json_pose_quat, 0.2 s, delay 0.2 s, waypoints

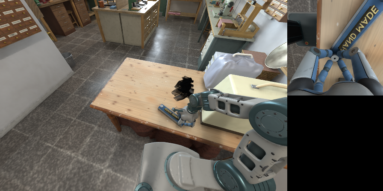R 351 -51 49, 0 0 -100, 71 -70 0, 30, tips 0 -24 158, 21 0 156, 0 25 158, -24 0 157. Camera 13 175 725, 61 10 -79, 17 -99 0
{"arm": {"position": [0.351, -0.051, 0.049], "rotation": [0.000, 0.923, 0.385, 0.000], "gripper": 0.030, "thumb": [0.000, -0.024, 0.158], "index": [0.021, 0.000, 0.156], "middle": [0.000, 0.025, 0.158], "ring": [-0.024, 0.000, 0.157]}}

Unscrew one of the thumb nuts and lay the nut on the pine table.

{"arm": {"position": [0.352, -0.050, 0.048], "rotation": [0.000, 0.989, 0.146, 0.000], "index": [0.027, 0.000, 0.158], "middle": [0.000, 0.024, 0.157]}}
